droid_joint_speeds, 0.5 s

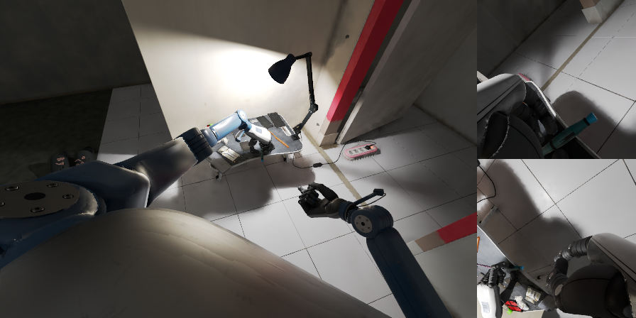R joints 12 32 -37 116 51 -51 159, 636 14 460, 47 88 3, 1 3 -100, 0, tips 46 111 135, 41 156 173, 7 57 91, -14 54 83, -31 53 78. L joints 52 19 -41 25 92 -60 -88, 884 285 245, 5 -9 -99, -41 91 -10, 13, tips 25 -42 155, 25 -91 156, 9 -61 105, -14 -57 94, -30 -56 85. Torso joints 6. Camera 124 37 1115, 57 31 -76, 47 -88 0

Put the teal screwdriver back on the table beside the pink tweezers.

[0.00, 0.00, 0.00, 0.00, 0.00, 0.00, 0.00, 1.00, 0.000, 0.000, 0.000, 0.000, 0.000, 0.000, 0.000, 0.000, 0.000, 0.000, 0.000, 0.000, 0.000, 0.000, 0.000, -0.02, 0.02, 0.00, 0.05, 0.00, 0.00, 0.03, 0.90, 0.000, 0.000, 0.000, 0.000, 0.000, 0.000, 0.000, 0.000, 0.000, 0.000, 0.000, 0.000, 0.000, 0.000, 0.000, 0.000]
